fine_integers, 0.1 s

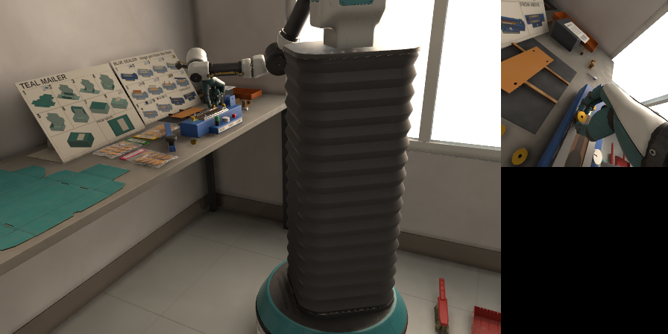R 378 -481 866, 0 0 -100, -57 -83 0, 22, tips 15 28 124, 24 65 125, 7 66 125, -10 40 66, -22 39 60. Base. Camera 397 1229 1277, -9 -92 -38, -99 12 -5
37801,-48123,86553,30008,-9290,65,2225,1521,2795,12413,2398,6473,12527,675,6567,12478,-989,4028,6586,-2164,3881,5958,0,0,0

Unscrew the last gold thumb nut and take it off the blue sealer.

37760,-48110,86560,29868,-9710,-52,1812,1565,3259,12314,2352,6281,12482,623,6303,12423,-991,4031,6545,-2138,3886,5936,-13,-12,2
